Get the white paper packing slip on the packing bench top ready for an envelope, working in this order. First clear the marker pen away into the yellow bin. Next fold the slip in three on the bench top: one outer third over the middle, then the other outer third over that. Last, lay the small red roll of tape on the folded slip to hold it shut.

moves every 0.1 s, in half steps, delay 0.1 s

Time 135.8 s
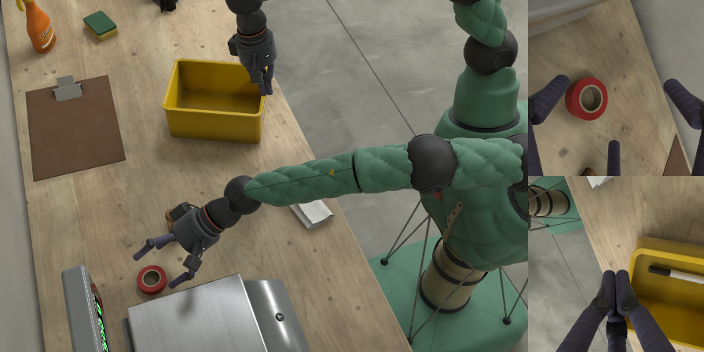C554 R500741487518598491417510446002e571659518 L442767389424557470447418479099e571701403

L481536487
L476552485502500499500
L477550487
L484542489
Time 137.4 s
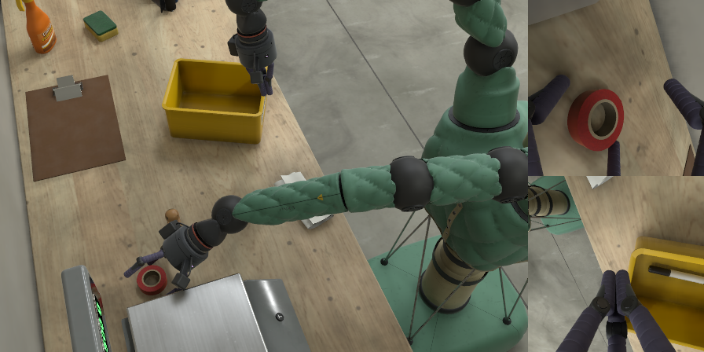C554 R500741487518598491417510446002e571659518 L436780387424558470446418479099e567720406

L504498499501500502500
hold
hold
L506496500
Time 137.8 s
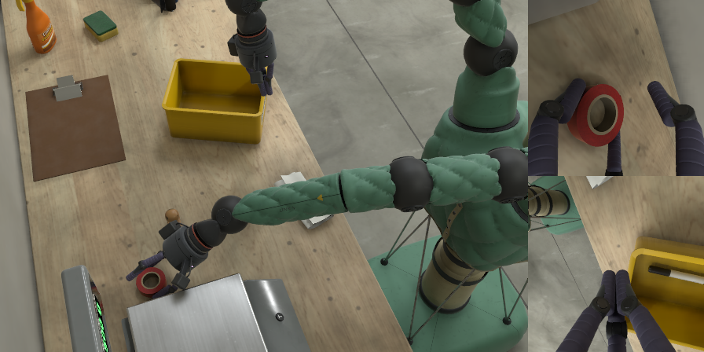C554 R500741487518598491417510446002e571659518 L436780387424558470446418479071e567720406

hold
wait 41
L508482499
L511456501
L523428505
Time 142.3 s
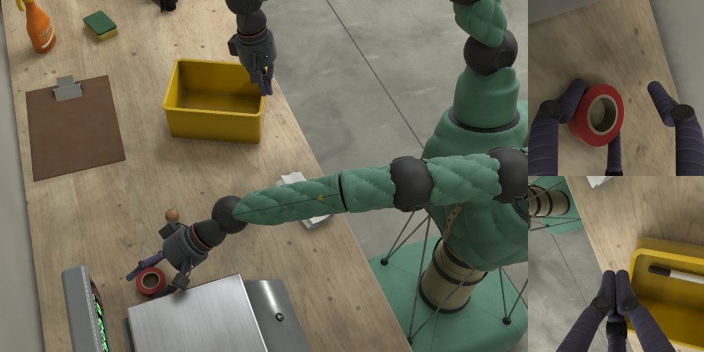C554 R500741487518598491417510446002e571659518 L436780387424558470447418479071e567720406

L540412512
L556414517
L561430517
L553452514
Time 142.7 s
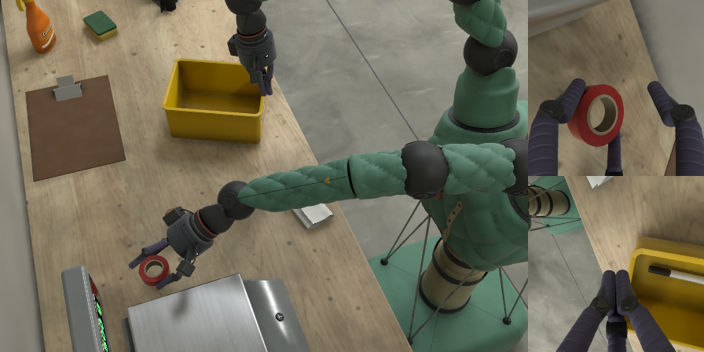C554 R500741487518598490417510446002e571659518 L440767388423557470447418479071e570704404

L535474509
hold
hold
hold
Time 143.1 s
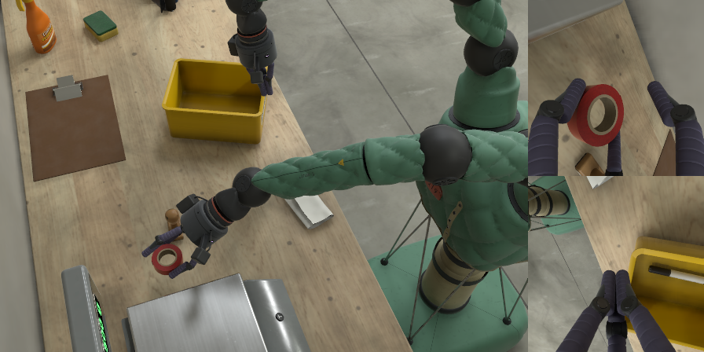C554 R500741487518598491417510446002e571659518 L447761390424557470447418479071e575694402

hold
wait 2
L501496497
hold
hold
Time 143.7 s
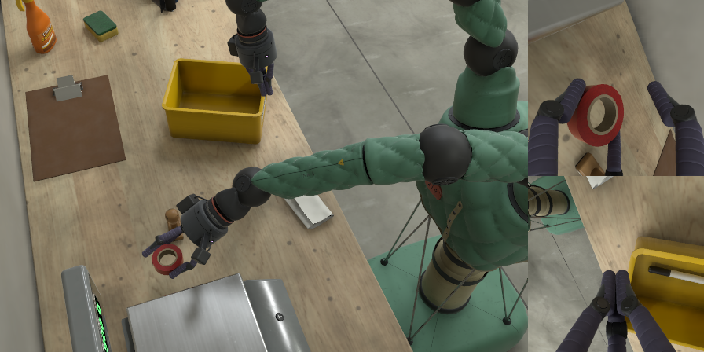C554 R500741487518598491417510446002e571659518 L447761390424558470447418479071e575694402

L504496499
hold
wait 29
L539494514
L574492532
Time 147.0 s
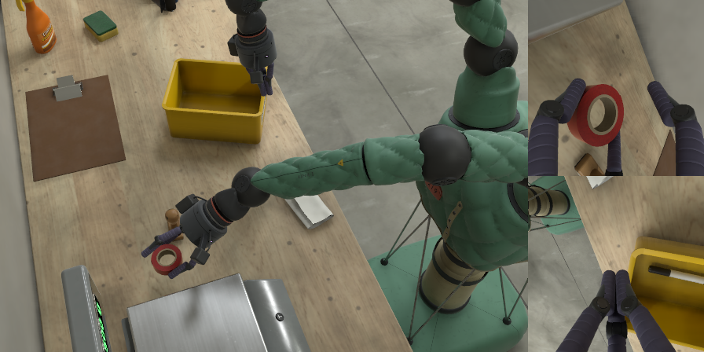C554 R500741487518598491417510446002e571659518 L446761390424557470447418479071e575694402

L611488553
L630490566
L638494576
L637498580
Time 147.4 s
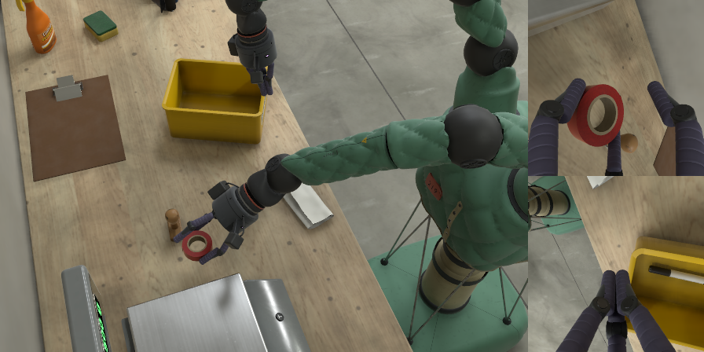C554 R500741487518598490417510446002e571659518 L465760399423557470447418479071e583681402

L633502588499498498500
L630504591e548446535
L629504594
L627504594
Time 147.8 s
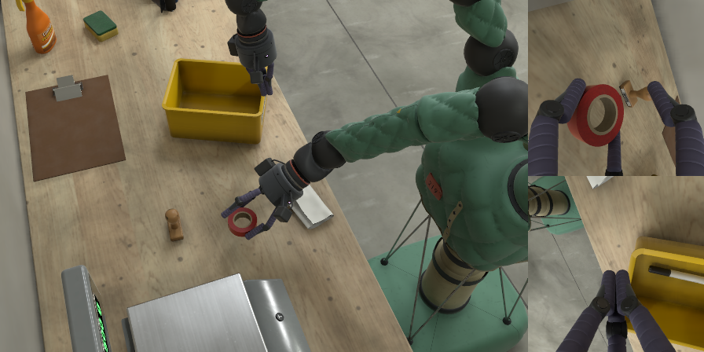C554 R500741487518598491417510446002e571659518 L487760414424557470447418479071e595670406

L628504596502498499500
L627506594
L621514588
L607528578499498498500
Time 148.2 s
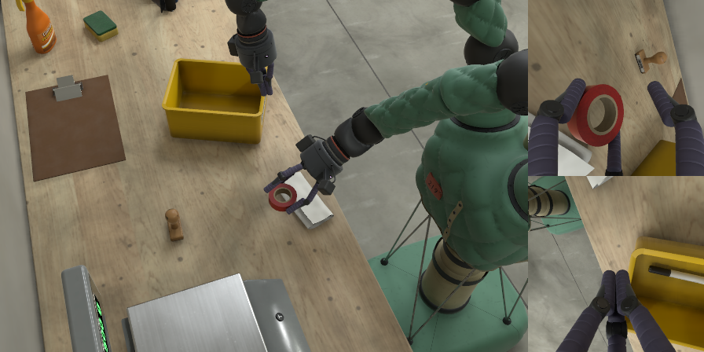C554 R500741487518598491417510446002e571659518 L509761430424557470448418478071e604663414

L573546553
L539562527
L510562505
L499554496
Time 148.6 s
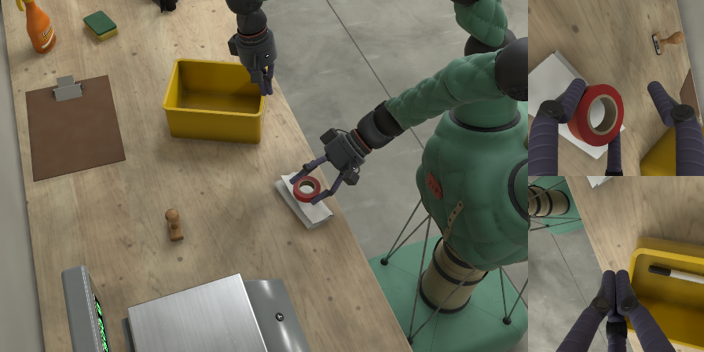C554 R500741487518598491417510446002e571659518 L521770439424558469447418478071e605663422

L498542494
L499532496
L502520499
L502508499
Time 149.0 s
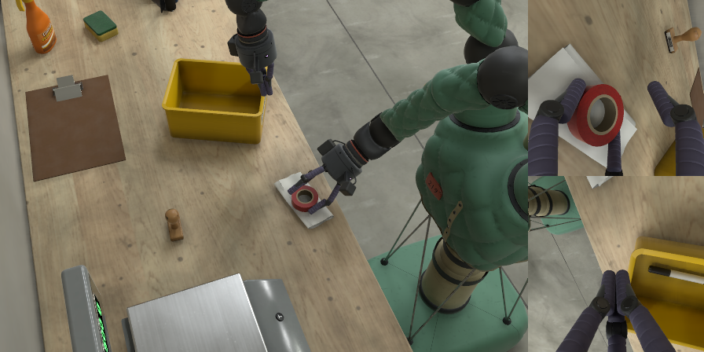C554 R500741487518598491417510446002e571659518 L520778438425558469447418478071e601669423

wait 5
L502498499
hold
hold
hold
hold
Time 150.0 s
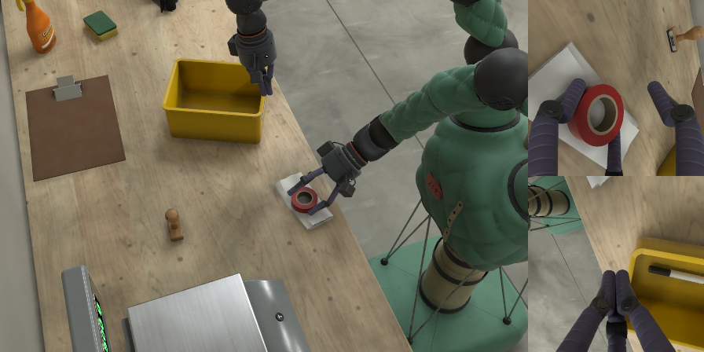C554 R500741487518598491417510446002e571659518 L520779438425558469447418478071e600670423

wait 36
L501496497500500500520
hold
hold
hold
hold
hold
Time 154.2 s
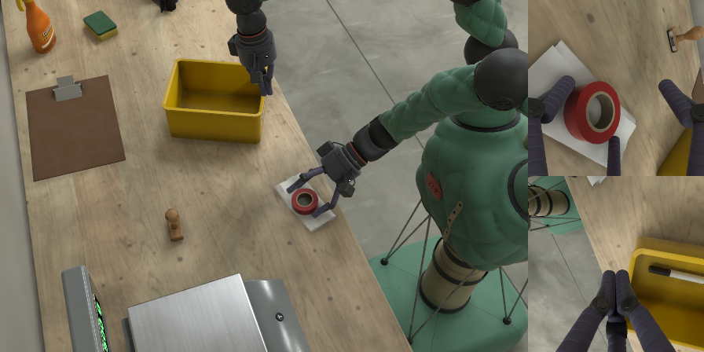C554 R500741487518598491417510446002e571659518 L519779438425558469447418478091e600670423

hold
L507478502
L514450504
L522420503
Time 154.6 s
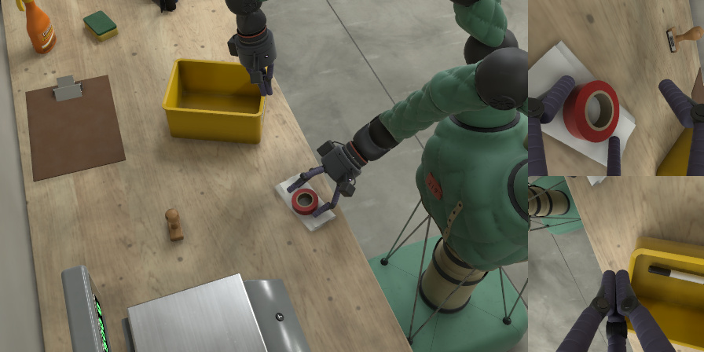C554 R500741487518598491417510446002e571659518 L520777438425558469447418478091e600670423

L533402497
L545388489
L555378481
L554390480
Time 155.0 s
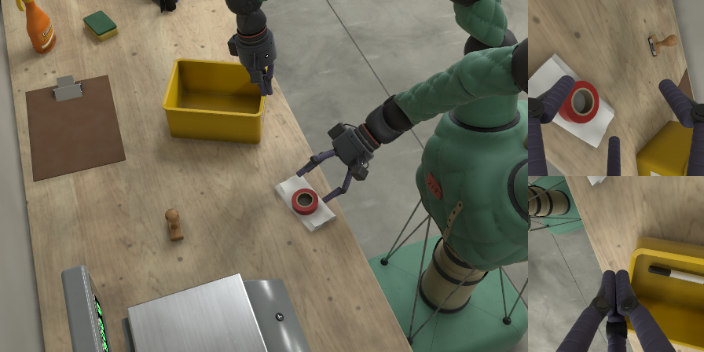C554 R500741487518598490417510446002e571659518 L525760438424558469447418478091e611659420

L546412480
L529446486
L515472493
hold
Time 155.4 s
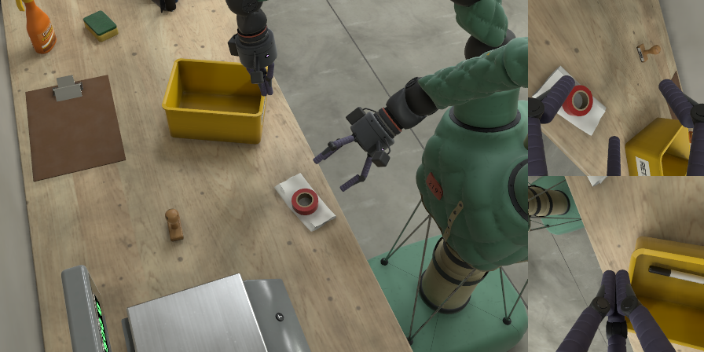C554 R500741487518598491417510446002e571659518 L532747434424558469447418478091e625650414

hold
hold
hold
hold
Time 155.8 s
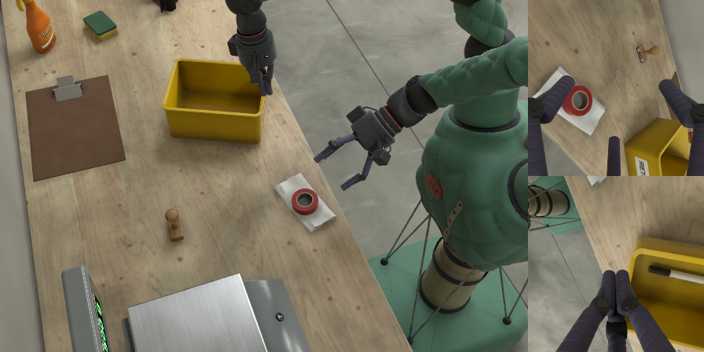C554 R500741487518598491417510446002e571659518 L532746435425558469447418478091e626649413

hold
hold
hold
hold
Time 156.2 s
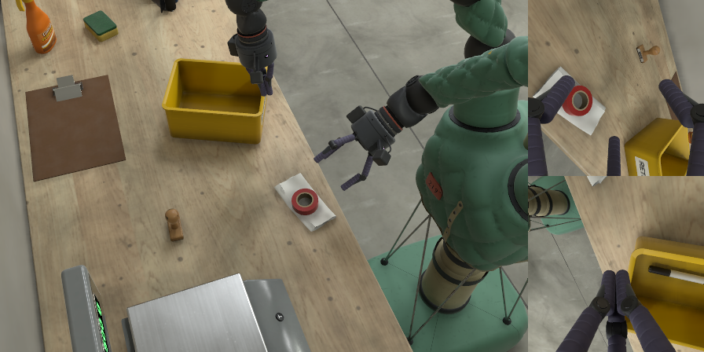C554 R500741487518598491417510446002e571659518 L532746434425558469447418478091e626649413

done
